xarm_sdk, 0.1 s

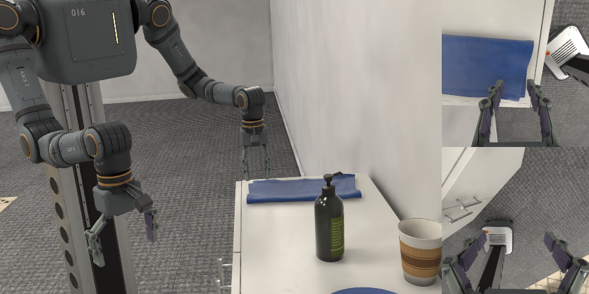R 531 -216 115, 0 0 -100, 0 -100 0, 106. L 352 335 64, 1 1 -100, -67 -74 -1, 47. Camera 1273 -592 565, -72 62 -30, 67 74 -8
right.set_servo_cartesian([531.4, -216.0, 114.9, 179.9, 0.1, 0.0])
right.set_gripper_position(850)
left.set_servo_cartesian([352.3, 335.1, 63.7, -179.3, 0.0, -42.0])
left.set_gripper_position(379)

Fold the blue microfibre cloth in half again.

right.set_servo_cartesian([531.4, -216.1, 114.9, 179.9, 0.1, 0.0])
left.set_servo_cartesian([345.8, 325.5, 63.8, -180.1, -0.1, -45.1])
